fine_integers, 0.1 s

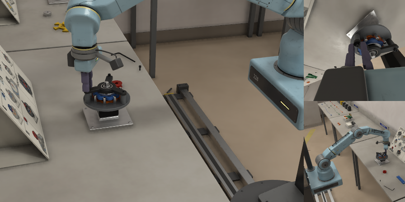R 735 43 116, 0 0 -100, -49 -87 0, 14. Base. Camera 921 1213 743, -26 -83 -49, -96 29 2
73473,4317,11604,-30357,7951,-11,1419,0,0,0

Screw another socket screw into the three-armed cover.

73297,4352,11716,-31232,3112,-11,1419,0,-2,0
